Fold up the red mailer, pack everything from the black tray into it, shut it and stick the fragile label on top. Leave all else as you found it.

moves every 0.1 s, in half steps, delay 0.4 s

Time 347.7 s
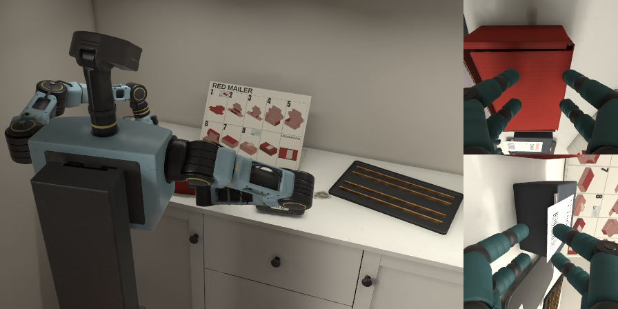C531 R492745608521548585512412547024t519480631i519520631m481520631r481480631e543691524 L428734650524597494521500598044t519530631i519470631m481470631r481530631e359663603

L499498497
hold
hold
R501498514
R504496530
R506496541
R508496542 L498498499
R505496531
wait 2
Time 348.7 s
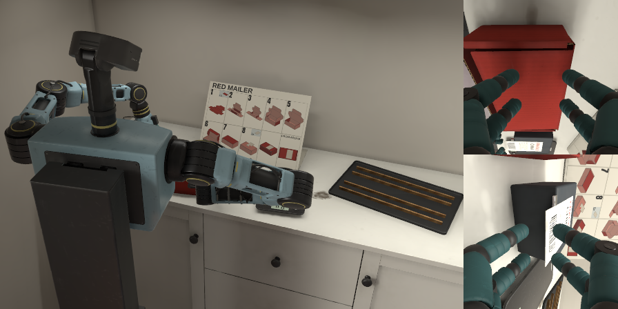C531 R492745610521548585511412547024t519480631i519520631m481520631r481480631e543691525 L428734650524597494521500598044t519530631i519470631m481470631r481530631e359663603

hold
hold
Rt500505500i500496500m500495500r500505500
hold
Rt500505500i500496500m500495500r500505500
Rt500505500i500496500m500495500r500505500
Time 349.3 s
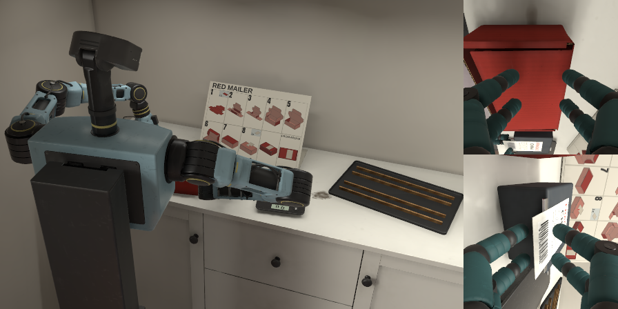C531 R493745615521548585512412547024t519480631i519520631m481520631r481480631e542691527 L428734650524597494521500598044t519530631i519470631m481470631r481530631e359663603

Rt500505500i500496500m500495500r500505500
Rt500505500i500496500m500495500r500505500
Rt500505500i500496500m500495500r500505500
Rt500505500i500496500m500495500r500505500
Rt500505500i500496500m500495500r500505500
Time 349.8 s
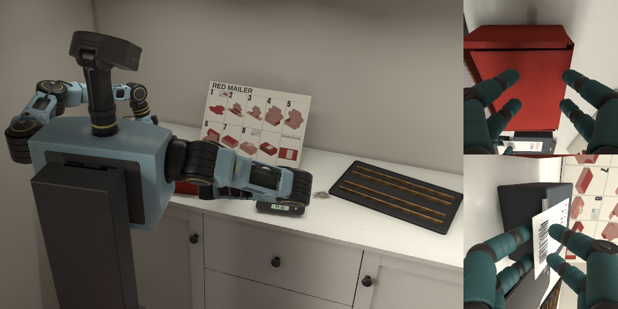C531 R494745615521548585512412547012t519487631i519515631m481513631r481486631e542691527 L428734650524597494521500598044t519530631i519470631m481470631r481530631e359663603

Ri500496500m500499500r500505500
R499498495t500502499i500498499m500497499r500503499
R497496489t500505497i500492496m500490495r500509496
R496488484t500509495i500486493m500483491r500514492
R493480475t500510495i500485493m500482491r500515492
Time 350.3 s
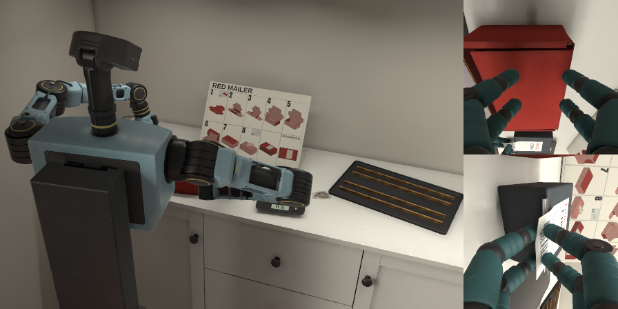C531 R493744615521548585512412547000t519494632i519510631m481508632r481492632e542691527 L428734650524597494521500598044t519530631i519470631m481470631r481530631e359663603

R491466467m500482491r500515492
R492452465t500508496r500513493
R493434475r500513493
R496412486
R485402503
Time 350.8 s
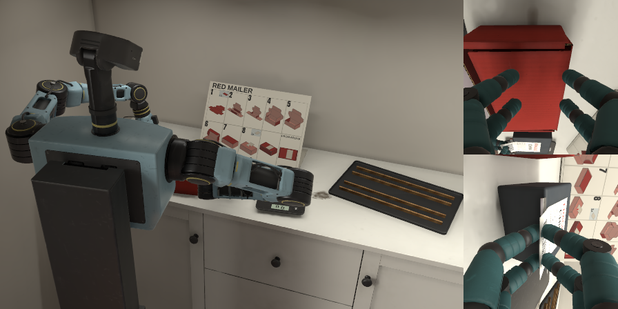C531 R493743614521548585511413547000t519496630i519508630m481507631r481495630e543691526 L428734650524597494521501598044t519530631i519470631m481470631r481530631e359663603

R463406525500498500500e495488541
R434428545e474514580
R413454565500496500500
R398476577500494500500
R391488585
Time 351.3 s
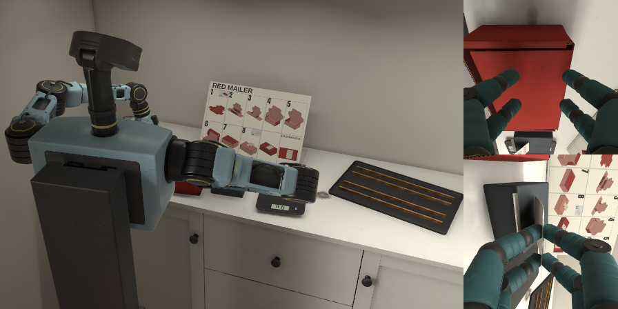C531 R492730610520549585512413547000t519496630i519508630m481506631r481495630e545686523 L428734650524597494521501598044t519530631i519470631m481470631r481530631e359663603

R386494584500494500500e412538611
R386496584503494499500e405530604
R382498575502494501500e399522594
R375498559e394522584
R381500542500496500500e395518569
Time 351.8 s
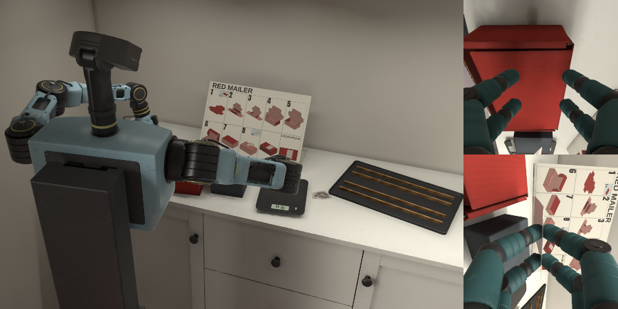C531 R474721624518549585511413548000t519496630i519508630m481506631r481495630e536692542 L428734650524597494521500598044t519530631i519470631m481470631r481530631e359663603

R397502526e410516552
R427502513e435510532
R459502504e465506517
hold
hold
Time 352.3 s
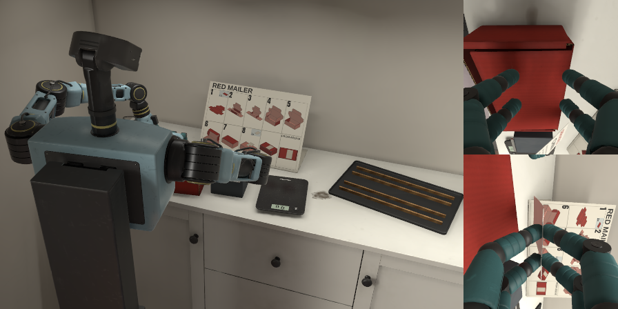C531 R451721638516549586509413548000t519496630i519508630m481506631r481495630e517697561 L428734650524597494521500598044t519530631i519470631m481470631r481530631e359663603

hold
hold
hold
hold
hold
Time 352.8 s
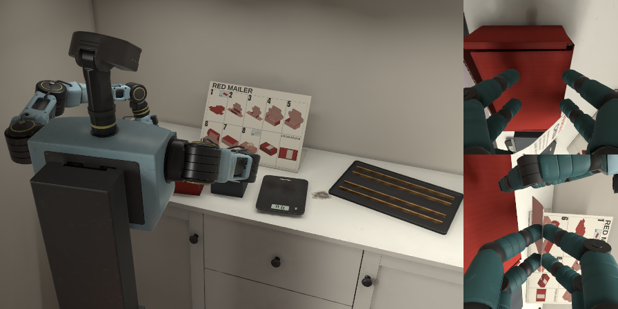C531 R444721639516549586509413548000t519496630i519508630m481506631r481495630e508698565 L428734650524597494521500598044t519530631i519470631m481470631r481530631e359663603

R502498497
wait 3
R501516498 Lt500495500i500505500m500505500r500495500
R500532496 L505500496
R500548488 L522502494t500495500i500505500r500495500
R498554480 L546504492t500494500i500505500m500505500r500495500
R498558471 L575506490t500495500i500505500m500505500r500495500
R497556468e499520486 L594508490502498501500t500495500i500505500m500505500r500495500
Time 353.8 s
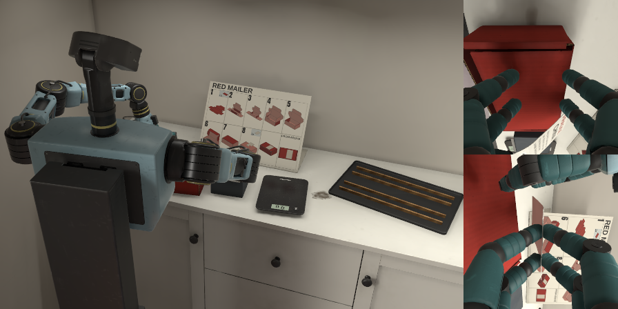C531 R444721639516549586509413548000t519496630i519508630m481506631r481495630e509698565 L428734650524597494521500598042t519529631i519471631m481471631r481529631e359663603

R496552470e498516487 L588514491t500494500i500505500m500505500r500495500
R489544475m500485493 L576520489501498498500t500495500i500505500r500495500
R482532480t500512494m500486493 L560524488t500494500i500505500m500506500r500495500
Ri500480491 L546526488t500494500i500505500r500495500
L538528487t500494500i500505500m500508499r500495500
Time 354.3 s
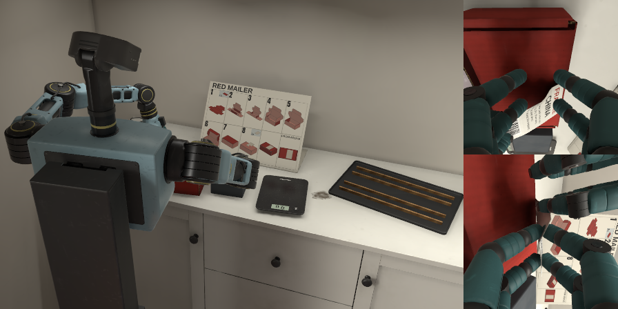C531 R445731637516549586509413548000t518495631i519508630m481506631r481494630e509703562 L434735650524597494521501598027t519521631i519478631m481477631r481522631e367665603

L529528489t500494500i500505500m500509499r500495500
Ri500488494 L510526494t500494500i500505500m500507499r500495500
Lt500495500i500505500m500506500r500495500
R500500500 Li500505500m500506500r500495500
R500500500500498500500 Li500505500m500505500r500495500
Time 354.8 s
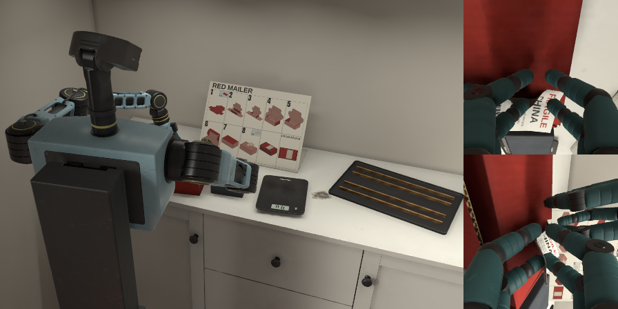C531 R444738633517548586510412547000t519497630i519506630m481509631r481497628e508705560 L446740648524597494523500597009t519511631i519486631m481481632r481514631e377669602

Li500505500m500506500r500495500
Lm500506500r500497500
L500510496t500498499i500503498m500502499
L500500496t500491496i500512494m500510495r500490495
L497490498t500486493i500521489m500519489r500481489
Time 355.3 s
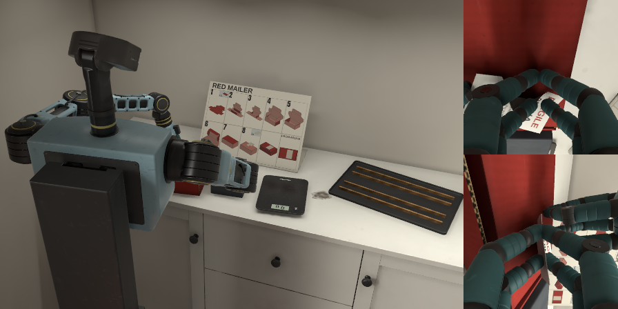C531 R444738633516549586509413548000t519497630i519506629m481508631r481497629e508705560 L447742648524597495521500598000t519506631i519491631m481489631r481508631e379670602

L482482499t500483491i500525485m500523486r500476485
L462476501i500524486r500477486
L446474501i500524486m500522487e451476509
L437472501e443474506
L425466498
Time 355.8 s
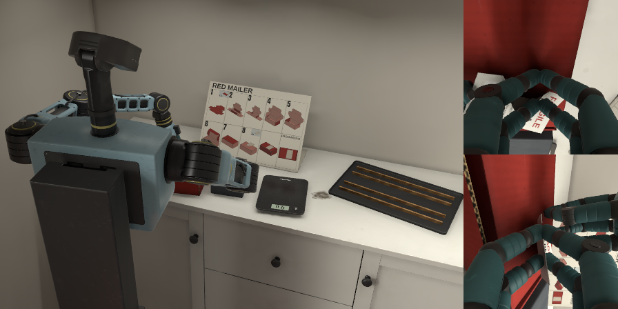C531 R444738633515549586509413548000t519498629i519506629m481508631r481497629e508705560 L447742648524597495521500598000t519504631i519494631m481493631r481505631e378670602

R501500498500502500500 L417460496
L422458494
L434462494
L456474495
hold
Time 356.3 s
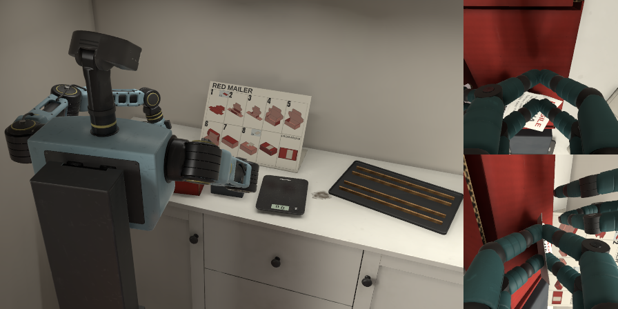C531 R444738633515549586509413548000t519498630i519506629m481508631r481497629e508704560 L438737649524597495521500598000t519504630i519494631m481494630r481504630e368666603

L493494496
hold
hold
hold
R500484504
